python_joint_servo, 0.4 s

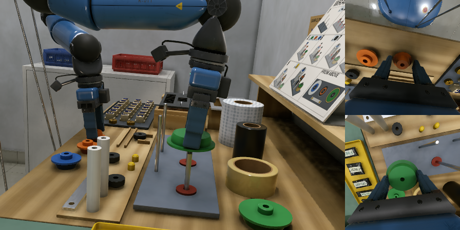R joints 8 21 72 -1 -99 -8, 537 -282 128, -10 -1 -99, 0 100 -1, 74. L joints -54 -10 92 -7 -77 55, 277 -13 30, 14 0 -99, 0 100 0, 56. Torso joints 832. Base. Camera 525 -860 303, -5 97 -24, 99 7 8
right.servo_j([0.135, 0.369, 1.254, -0.020, -1.725, -0.136])
right.gripper.move(0.074)
left.servo_j([-0.944, -0.174, 1.602, -0.120, -1.350, 0.965])
left.gripper.move(0.056)
torso.move(0.832)
base.move(0.000, 0.000, 0.000)

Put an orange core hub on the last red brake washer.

right.servo_j([0.135, 0.378, 1.175, -0.019, -1.656, -0.133])
right.gripper.move(0.065)
left.servo_j([-0.942, -0.172, 1.600, -0.119, -1.350, 0.958])
left.gripper.move(0.018)
